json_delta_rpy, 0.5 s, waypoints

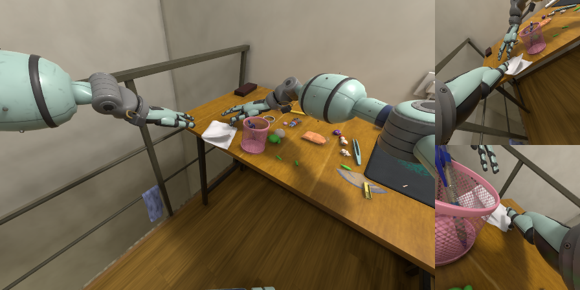R 709 -142 741, 7 16 -99, 40 90 17, 11, tips 55 104 74, 20 107 123, 4 153 102, -18 145 97. L 553 116 802, 6 -5 -100, -78 62 -8, 23, tips 55 -104 74, 24 -131 110, 5 -153 102, -18 -145 97. Camera 131 -3 1123, 78 -3 -63, -4 -100 0

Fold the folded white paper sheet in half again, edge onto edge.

{"right": {"position": {"x": 0.2, "y": -0.2, "z": -0.7}, "rotation": {"roll": -0.1, "pitch": -0.3, "yaw": -0.2}, "grip": 0.11, "thumb": {"thumb_x": 0.7, "thumb_y": -0.3, "thumb_z": 0.0}, "index": {"index_x": 1.1, "index_y": -1.4, "index_z": 1.2}, "middle": {"middle_x": 0.1, "middle_y": -0.4, "middle_z": 0.4}, "ring": {"ring_x": -0.1, "ring_y": 0.0, "ring_z": 0.0}}, "left": {"position": {"x": -69.8, "y": -44.6, "z": -28.8}, "rotation": {"roll": -5.6, "pitch": -1.4, "yaw": 6.3}, "thumb": {"thumb_x": 1.2, "thumb_y": -0.3, "thumb_z": 0.1}, "index": {"index_x": -0.2, "index_y": -0.3, "index_z": 0.1}, "middle": {"middle_x": 0.0, "middle_y": -0.1, "middle_z": -0.2}, "ring": {"ring_x": 0.0, "ring_y": 0.0, "ring_z": 0.1}}}
